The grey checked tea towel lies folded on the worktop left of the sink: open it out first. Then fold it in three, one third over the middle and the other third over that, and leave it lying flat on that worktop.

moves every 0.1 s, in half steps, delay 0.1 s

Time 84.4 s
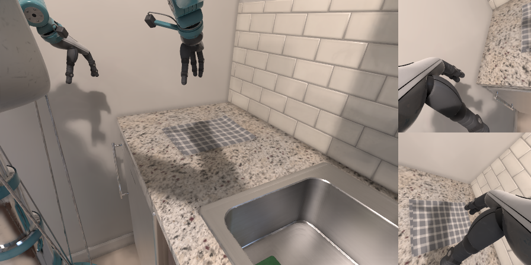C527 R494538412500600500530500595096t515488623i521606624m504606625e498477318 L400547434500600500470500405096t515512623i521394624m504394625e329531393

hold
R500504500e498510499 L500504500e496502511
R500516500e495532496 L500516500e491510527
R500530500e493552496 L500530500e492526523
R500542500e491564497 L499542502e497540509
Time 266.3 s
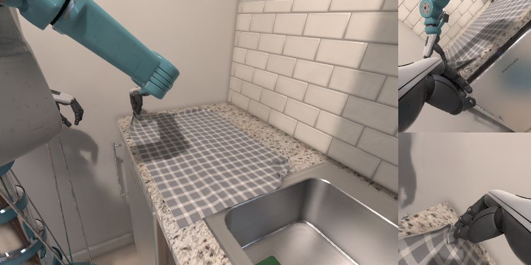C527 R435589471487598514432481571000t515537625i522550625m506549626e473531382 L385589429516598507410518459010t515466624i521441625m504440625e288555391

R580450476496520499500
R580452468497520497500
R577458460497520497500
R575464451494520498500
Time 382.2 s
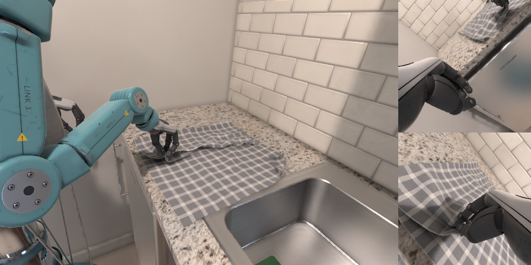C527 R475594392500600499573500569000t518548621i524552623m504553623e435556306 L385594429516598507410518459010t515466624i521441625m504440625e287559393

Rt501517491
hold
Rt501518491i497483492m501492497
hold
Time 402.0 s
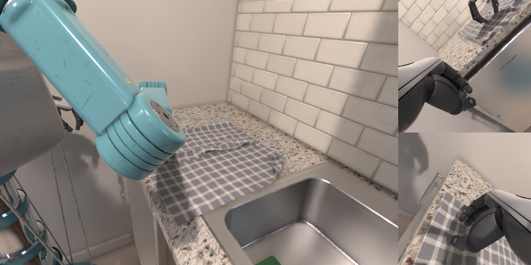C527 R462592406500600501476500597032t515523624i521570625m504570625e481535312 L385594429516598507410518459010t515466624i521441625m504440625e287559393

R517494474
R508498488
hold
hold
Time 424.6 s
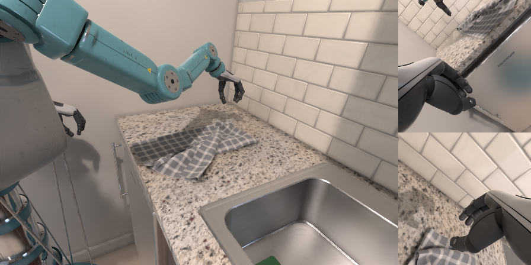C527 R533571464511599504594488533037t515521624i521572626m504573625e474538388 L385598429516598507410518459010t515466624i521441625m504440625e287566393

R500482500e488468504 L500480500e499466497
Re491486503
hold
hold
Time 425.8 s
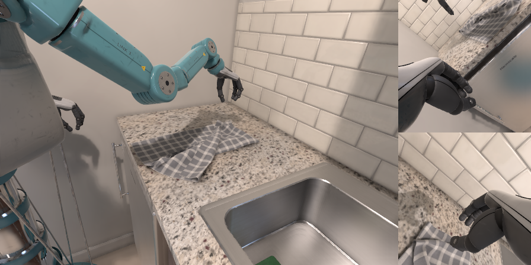C527 R530568457510599504591489540035t515522624i521572626m504572625e472540380 L385594429516598507410518459010t515466624i521441625m504440625e287559393

R460524406497472503500
R458524404496472505500
R458524404496472505500
R458526404496472505500
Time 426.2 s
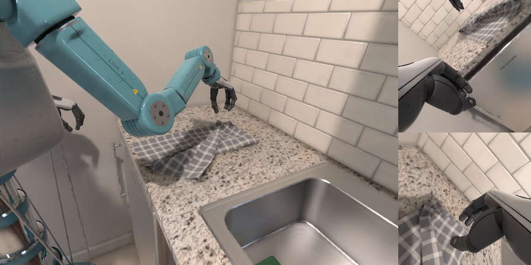C527 R522573437508600504582491557035t515522624i521572626m504572625e471551358 L385594429516598507410518459010t515466624i521441625m504440625e287559393

R458526404496472505500
R460524404496472505500
R460526406496472505500
R460528406496472505500
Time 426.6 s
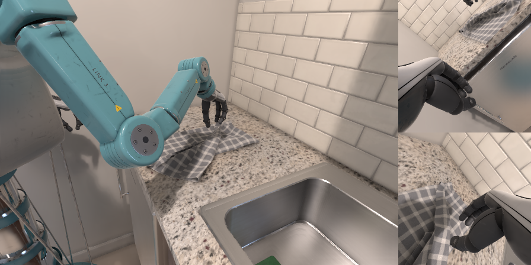C527 R513578417504600503568495573035t515522624i521572626m504572625e468554334 L385594429516598507410518459010t515466624i521441625m504440625e287559393

R460530406497474503500
R460534406497474503500
R462540413497476503500
R467542423497478503500
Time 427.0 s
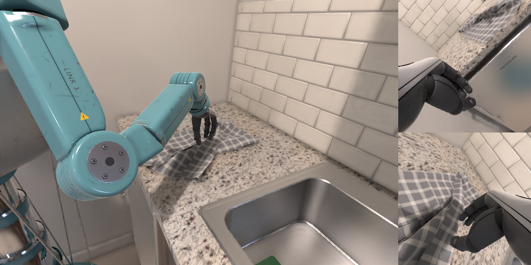C527 R504584397502600502553497585035t515522624i521572626m504572625e462550311 L385594429516598507410518459010t515466624i521441625m504440625e287559393

R474536440497482501500
R482526458497488501500
R489516475
R497508491499498502500
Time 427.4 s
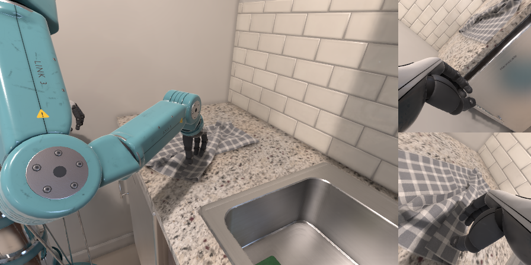C527 R498592384501600500541499591035t515522624i521572626m504572625e456545298 L385593429516598507410518459010t515466624i521441625m504440625e287559393

hold
hold
R500500500
R500508500500502500500
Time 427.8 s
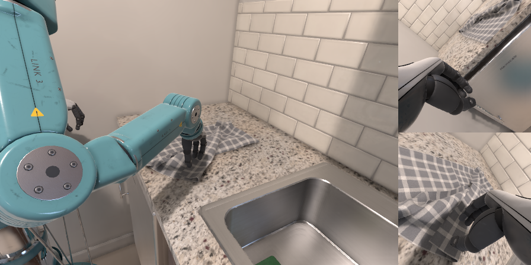C527 R498593383500600500540500592035t515522624i521572626m504572625e455544297 L385593429516598507410518459010t515466624i521441625m504440625e287559393

R499522502500506500500
R501532504498508499500
R501532504498506499500
R499514502500504500500
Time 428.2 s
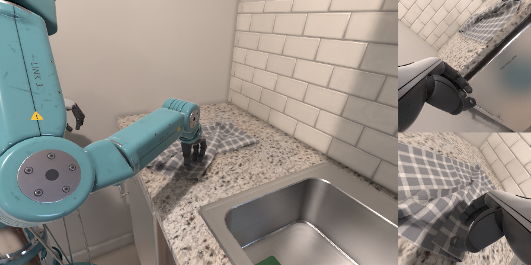C527 R498596383500600500543500590035t515522624i521572626m504572625e453546298 L385593429516598507410518459010t515466624i521441625m504440625e287559393

R499498502
hold
R500500500
R500504500
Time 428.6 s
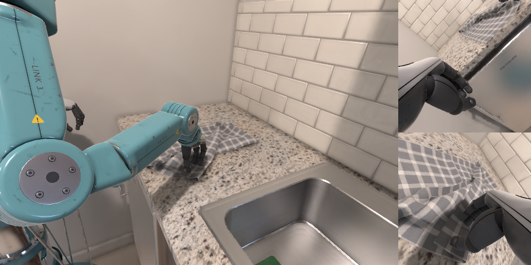C527 R498598384500600500545500589035t515522624i521572626m504572625e453547299 L385593429516598507410518459010t515466624i521441625m504440625e287559393

R500506500
hold
hold
hold
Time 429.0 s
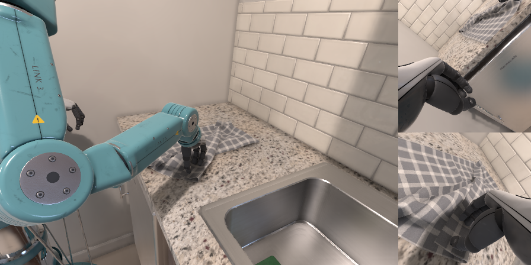C527 R498599384500600500545500589035t515522624i521572626m504572625e453547299 L385593429516598507410518459010t515466624i521441625m504440625e287559393

R501502498
R501504498
R500506500
hold
R500504500
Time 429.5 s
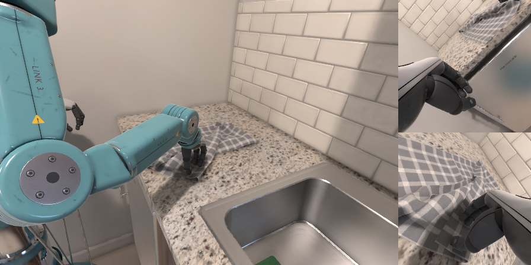C527 R498600384500600500545500589035t515522624i521572626m504572625e452547299 L385593429516598507410518459010t515466624i521441625m504440625e287559393

R500504500
R500504500
hold
hold
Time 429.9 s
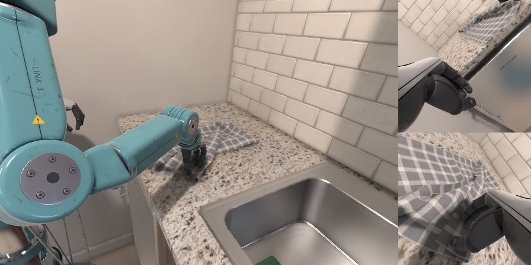C527 R498600384500600500545500589035t515522624i521572626m504572625e452547300 L385593429516598507410518459010t515466624i521441625m504440625e287559393

hold
R500502500
R500504500
R500504500
R500506500
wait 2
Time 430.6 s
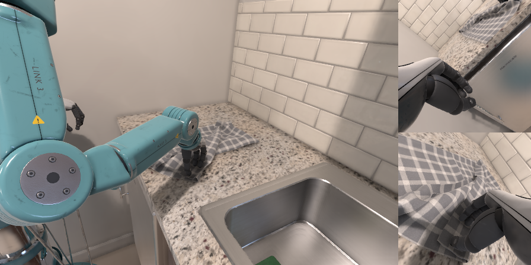C527 R498601384500600500545500589035t515522624i521571626m504572625e452548300 L385593429516598507410518459010t515466624i521441625m504440625e287559393

hold
Rt500501500i499500500
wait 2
Rt500505500i500495500m500495500
R501504498497500501500
Rt500506500i500494500m500495500
Rt500505500i500494500m500495500
Rt500505500i500494500m500495500
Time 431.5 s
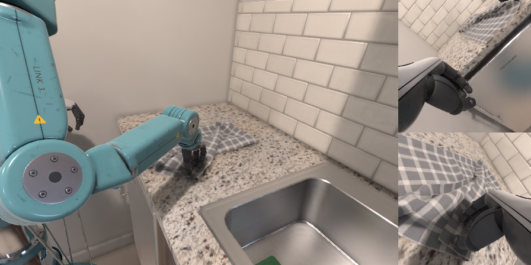C527 R498601384500600499545501589027t515525625i521567626m504567625e453547300 L385593429516598507410518459010t515466624i521441625m504440625e287559393

Rt500505500i500494500m500495500
Rt500506500i500493500m500495500
R498506499t500506500i500493500m500495500
Rt500506499i500492499m500495500
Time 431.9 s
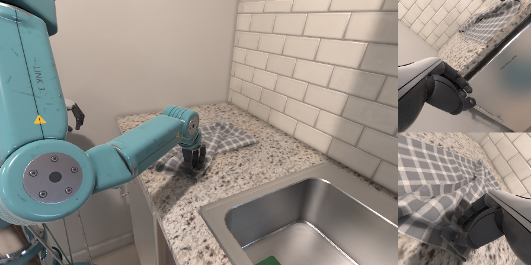C527 R498601384500600499545501589017t515530625i521561626m504561625e453547300 L385593429516598507410518459010t515466624i521441625m504440625e287559393

R499506497t500507499i500492499m500495500
Rt500506500i500492499m500495500
Ri500493499m500494500
Rt500505500i500493498m500494500
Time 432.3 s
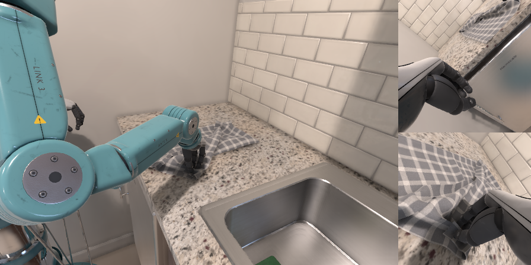C527 R498601384500600499545501589004t515536625i521554626m504555626e453548300 L385593429516598507410518459010t515466624i521441625m504440625e287559393

Rt500502499m500494499
R499506497t501509498i500493498m501496498
Rt502521493i498486495m501493496
R499504497t503531487i497480491m501490494
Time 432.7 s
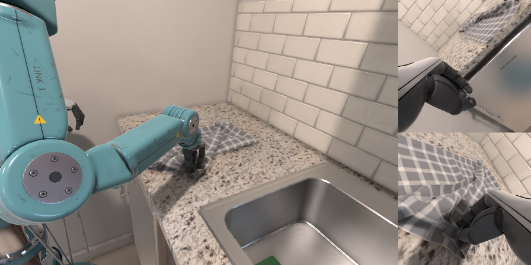C527 R498600384500600499545501589002t515535625i522552626m504552626e453548300 L385593429516598507410518459010t515466624i521441625m504440625e287559393

Rt504534484i497477489m501488493
R500506500
hold
hold
R496492501
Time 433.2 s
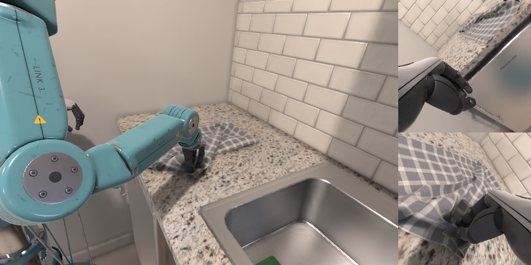C527 R498600384500600499545501589000t515537625i522550626m505552626e453547300 L385593429516598507410518459010t515466624i521441625m504440625e287559393

R487484502502502501500
R478474508503506499500
R470470509502508501500
R465468511500508500500
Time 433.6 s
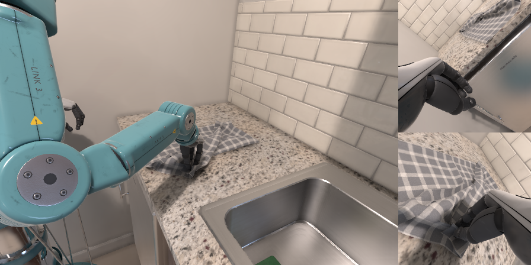C527 R496598384500600499546501589000t515537625i522550626m505552626e451548299 L385594429516598507410518459010t515466624i521441625m504440625e287559393

R464472513500510500500
R468476513500508500500
R476482509500506500500
R486490504500504500500
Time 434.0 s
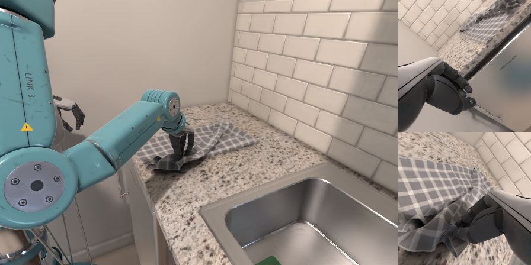C527 R488591387500600500552500585000t515537625i522550626m505552626e446550301 L385593429516598507410518459010t515466624i521441625m504440625e287559393

R495498503
hold
hold
hold
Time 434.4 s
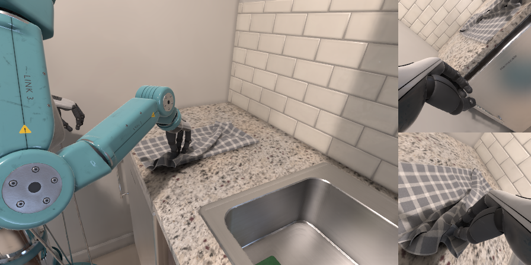C527 R486590388500600500554500584000t515537625i522550626m505552626e444551301 L385593429516598507410518459010t515466624i521441625m504440625e287559393

R501500498
R506504489500498500500
R514510477500496500500
R522514467500494500500
R523518463500494500500
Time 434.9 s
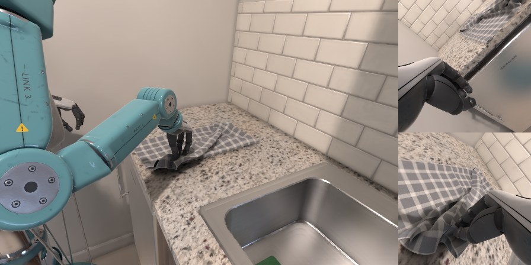C527 R488591385500600500552500585000t515537625i522550626m505552626e445550299 L385593429516598507410518459010t515466624i521441625m504440625e287559393

R522518465500494500500
R521520469500494500500
R519520475500494500500
R518522479498494499500
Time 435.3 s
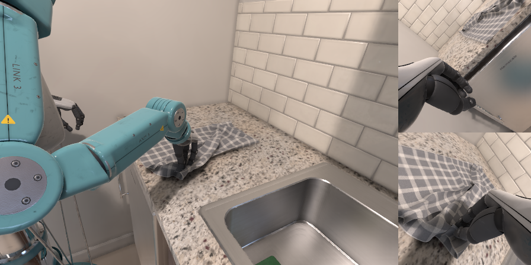C527 R492594379500600500549500587000t515537625i522550626m505552626e447545294 L385593429516598507410518459010t515466624i521441625m504440625e287559393

R517520480498494499500
R514516484500496500500
R510510491
R503504497
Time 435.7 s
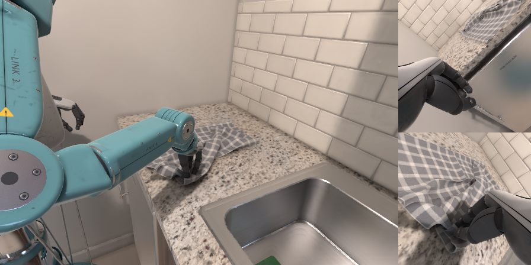C527 R496599374500600500545500589000t515537625i522550626m505552626e449542292 L385593429516598507410518459010t515466624i521441625m504440625e287559393

hold
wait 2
Rt504532485i497479490m500489494
Rt502521491i498490496m500497497
Rt501501497i499507499m499510499
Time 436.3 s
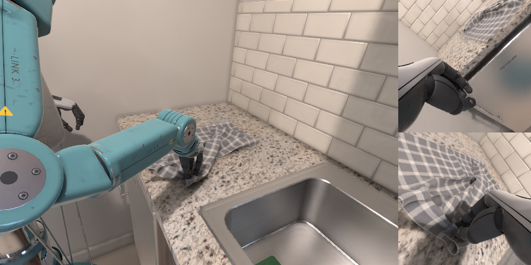C527 R496599374500600500545500589000t515537625i521550626m505552626e449542291 L385593429516598507410518459010t515466624i521441625m504440625e287559393

Rt500488499i500517500m500514499
Rt500485500i500518500m500514500
Rt500485501i500516500m500511501
Rt500494500i500506499m500506500
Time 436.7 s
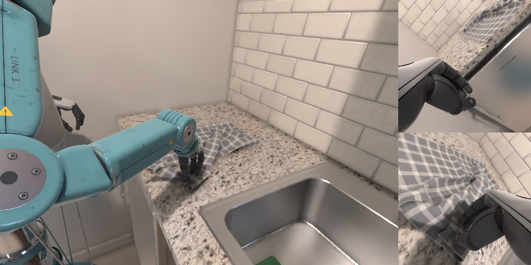C527 R496599374500600500545500589025t515526624i521567626m504566625e449542291 L385593429516598507410518459010t515466624i521441625m504440625e287559393

Rt500499500m500502500
Ri500499500
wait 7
R500498500
R500492500
R500484500
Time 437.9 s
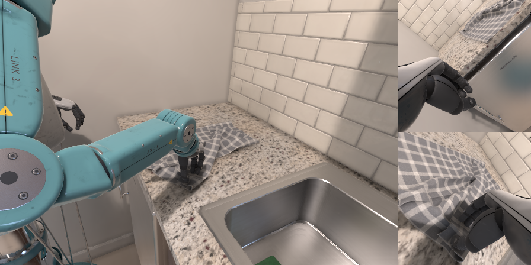C527 R496599374500600500545500589032t515523624i521570625m504570625e449542291 L385593429516598507410518459010t515466624i521441625m504440625e287559393

R499476502
R499472504
R501474504
R501478503500498500500
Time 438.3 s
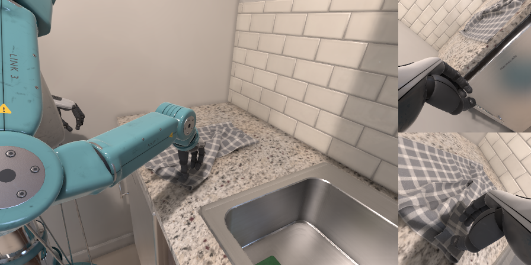C527 R496595374500600500545500589032t515523624i521570625m504570625e450541291 L385593429516598507410518459010t515466624i521441625m504440625e287559393

R499488502
hold
hold
hold
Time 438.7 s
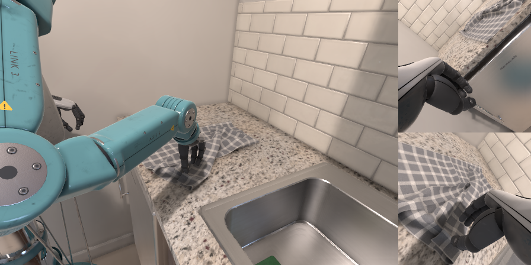C527 R496592374500600500544500590032t515523624i521570625m504570625e451540290 L385593429516598507410518459010t515466624i521441625m504440625e287559393

R502506501500502500500
R504514499500504500500
R504524499500506500500
R506534500500508500500
R504536499500508500500
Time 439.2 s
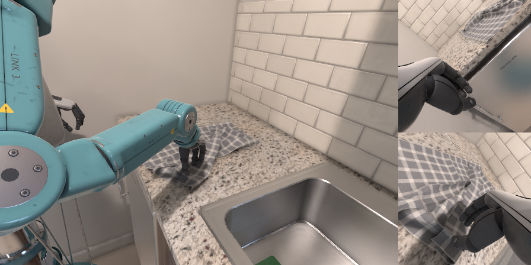C527 R497594375500600500546500589032t515523624i521570625m504570625e450541291 L385593429516598507410518459010t515466624i521441625m504440625e287559393

R502526501
R502512501
R501506498
hold
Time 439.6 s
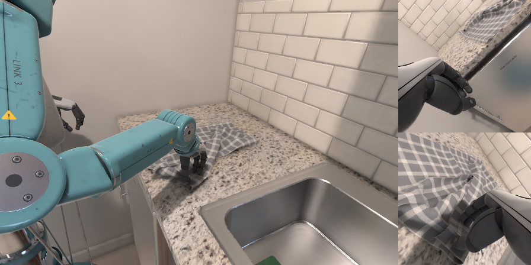C527 R498600375500600500549500587032t515523624i521570625m504570625e448543293 L385593429516598507410518459010t515466624i521441625m504440625e287559393

R500502500
R500502500
R500504500
hold
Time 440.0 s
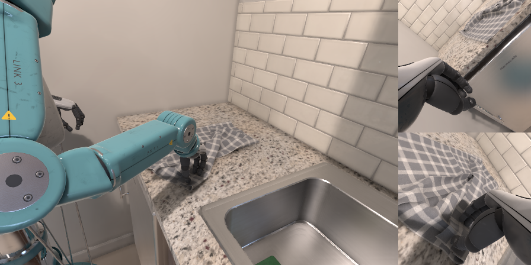C527 R498600374500600500549500587032t515523624i521570625m504570625e448544293 L385593429516598507410518459010t515466624i521441625m504440625e287559393

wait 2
Rt500503500i500497500m500497500
Rt500505500i500496500m500495500
R500502500497500501500i500495500
Rt500504500i500495500m500495500
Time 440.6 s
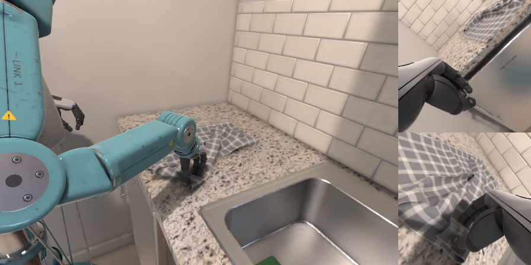C527 R498601374500600500549500587028t515525624i521568625m504567625e448544293 L385593429516598507410518459010t515466624i521441625m504440625e287559393

Rt500504500i500495500m500495500
R500504500t500504500i500495500m500495500
Rt500504500i500495500m500495500
R500502500t500504500i500494500m500495500
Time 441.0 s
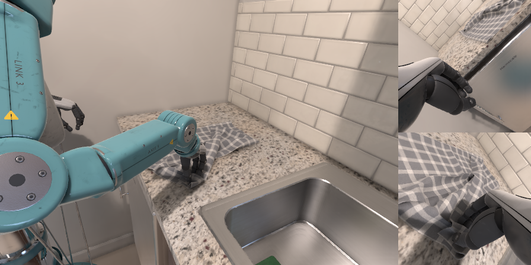C527 R498601375499600499549501587018t515530624i521562626m504561625e449544293 L385593429516598507410518459010t515466624i521441625m504440625e287559393

Rt500505500i500494500m500495500
Rt500505500i500494500m500495500
Rt500506500i500493500m500495500
Rt500507499i500492499m500495500
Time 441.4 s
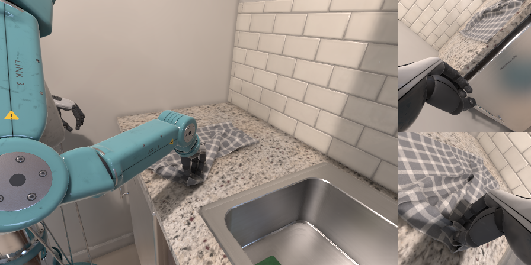C527 R498601375499600499549501587010t515532625i521558626m504556625e449544293 L385594429516598507410518459010t515466624i521441625m504440625e287559393

Rt500503499i500491498m500494500
Ri500495498m500494499
Rt501506499i500495498
R501502498t503519495i499488496m500496497
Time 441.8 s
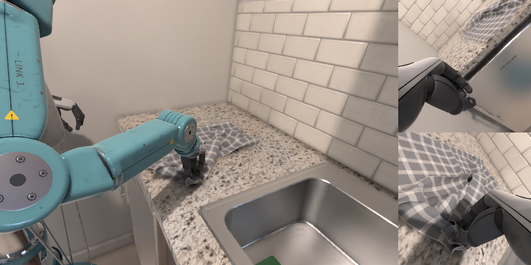C527 R498600375499600499549501587007t514531626i521554627m504552626e449544294 L385594429516598507410518459010t515466624i521441625m504440625e287559393

Rt504530489i498483492m500494495
R500502500t505537485i497479490m501491495
Rt505536485
hold
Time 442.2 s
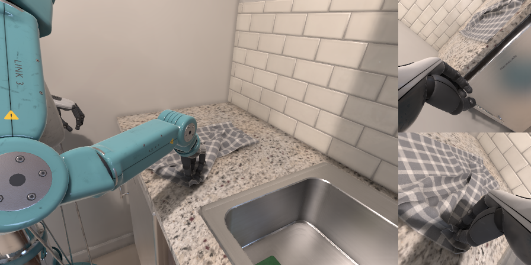C527 R498600374499600499549502587000t513533625i521546624m504550624e449544293 L385593429516598507410518459010t515466624i521441625m504440625e287559393

Rm499490495
hold
hold
hold
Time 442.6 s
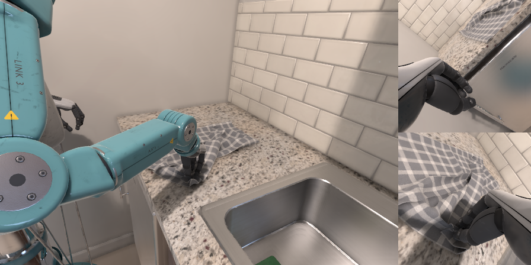C527 R498600375499600498550502587000t513533625i521547624m505550625e449544293 L385593429516598507410518459010t515466624i521441625m504440625e287559393

R497490501
R492480504503500499500
R488472511503502499500
R484468516503504499500
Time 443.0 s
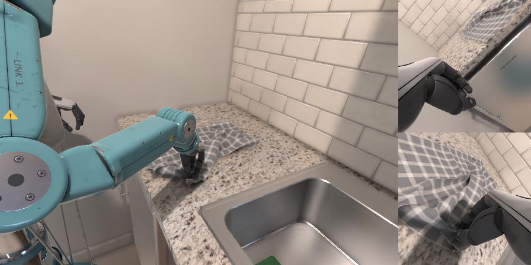C527 R497598375500600499549501587000t513534625i521547624m505550625e448543293 L385594429516598507410518459010t515466624i521441625m504440625e287559393

R484470516502504501500
R487476515500504500500
R491486508
hold
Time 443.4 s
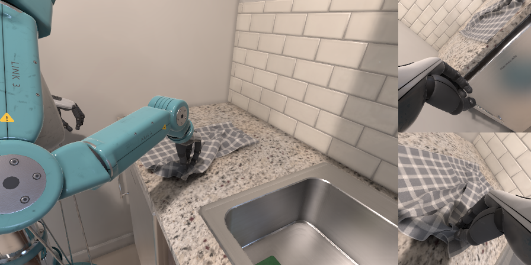C527 R494592378500600500552500585000t513534625i521547625m505550625e447545294 L385593429516598507410518459010t515466624i521441625m504440625e287559393

R500500500
hold
hold
hold
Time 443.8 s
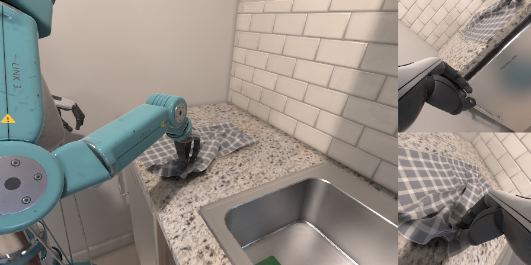C527 R493592378500600500552500585000t513534625i521547625m505550625e447545294 L385593429516598507410518459010t515466624i521441625m504440625e287559393

R491492497497504503500
R482484492494510504500
R472476490491514508500
R463472490489518509500
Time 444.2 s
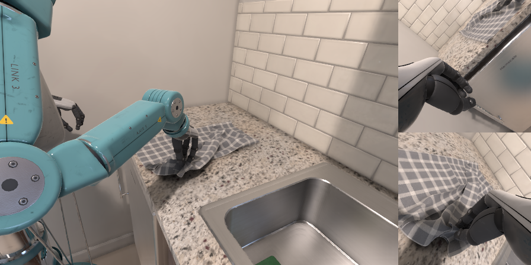C527 R491589377498600497556503583000t513534625i521547625m505550625e446545294 L385593429516598507410518459010t515466624i521441625m504440625e287559393

R458472501489520509500
R455478514491520508500
R456482525491518508500
R456484530492516506500
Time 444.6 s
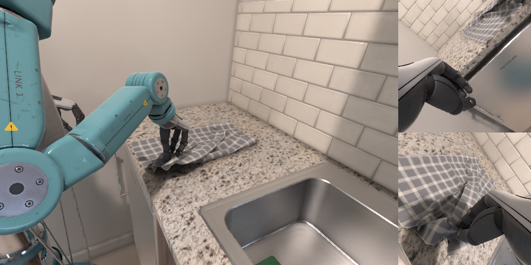C527 R481584378491599491567513573000t513534625i521547625m505550625e444549298 L385593429516598507410518459010t515466624i521441625m504440625e287559393

R464488526494514504500
R475492519497510503500
R487496508
R495498503499502502500
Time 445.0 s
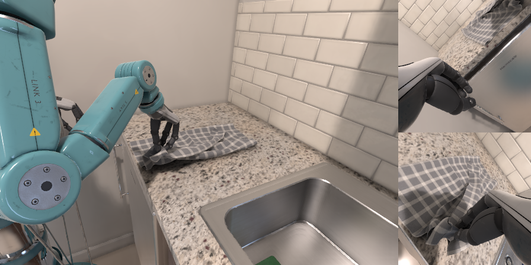C527 R475582383487599489573517567000t513534625i521547625m505550625e444554306 L385593429516598507410518459010t515466624i521441625m504440625e287559393

hold
hold
hold
R501508509501502498500
R502518520504506495500
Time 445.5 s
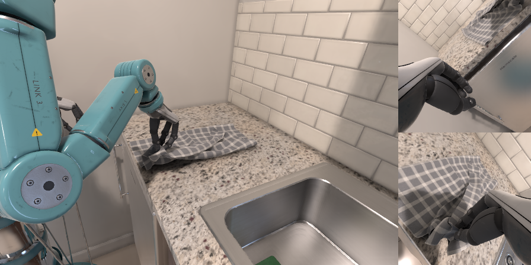C527 R474582383487598488573518566000t513534625i521547625m505550625e444555306 L385593429516598507410518459010t515466624i521441625m504440625e287559393

R500526532504508493500
R500530538506510494500
R496530537506510494500t506535484
R493526534504508493500
